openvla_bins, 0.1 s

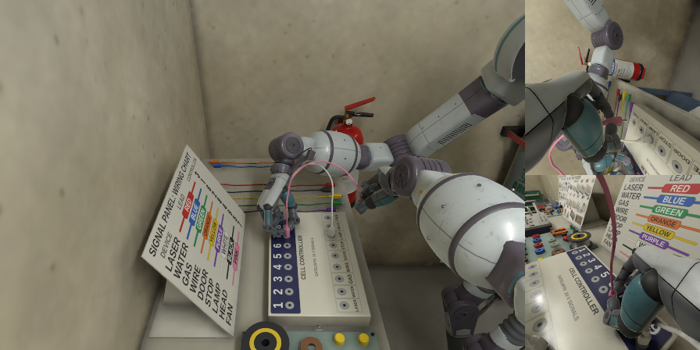R 66 163 1020, 34 93 9, -78 34 -53, 1, tips 25 43 132, 27 72 135, 9 56 79. L 248 71 939, -56 50 66, -42 52 -74, 1, tips 24 -42 133, 27 -72 136, 9 -56 79. Base. Camera 761, -3 -83 -56

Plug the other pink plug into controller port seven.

128 126 127 128 128 128 1 127 123 130 127 133 131 128 128 131 128 128 128 128 128 128 0 128 128 128 128 128 128 128 128 128 128 128 128
